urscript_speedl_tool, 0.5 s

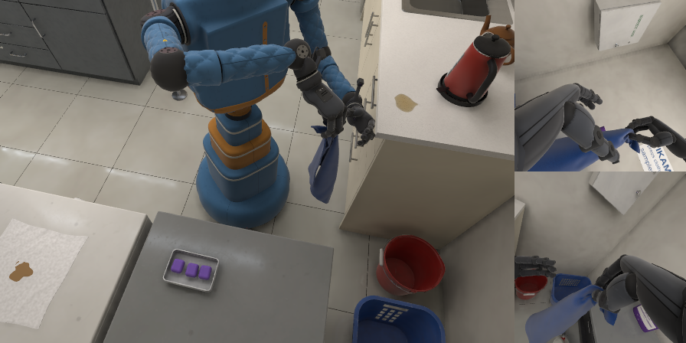R 195 718 586, 11 99 -13, 66 -17 -73, 0, tips 21 43 121, 25 60 126, 6 56 125, -13 49 121. L 287 799 670, -65 -46 -60, -67 -1 74, 89, tips 17 6 124, 28 -99 125, 6 -100 125, -17 -100 121. Camera 1888, -1 85 53, 100 1 0

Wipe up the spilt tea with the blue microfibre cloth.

speedl(in_tool([0.000, 0.000, 0.000, 0.00, 0.00, 0.00]), a=5) # right
rq_move(255) # right
set_thumb([0.000, 0.000, 0.000]) # right
set_index([0.000, 0.000, 0.000]) # right
set_middle([0.000, 0.000, 0.000]) # right
set_ring([0.000, 0.000, 0.000]) # right
speedl(in_tool([0.000, 0.000, 0.000, 0.00, 0.00, 0.00]), a=5) # left
rq_move(18) # left
set_thumb([0.000, 0.000, 0.000]) # left
set_index([0.000, 0.000, 0.000]) # left
set_middle([0.000, 0.000, 0.000]) # left
set_ring([0.000, 0.000, 0.000]) # left
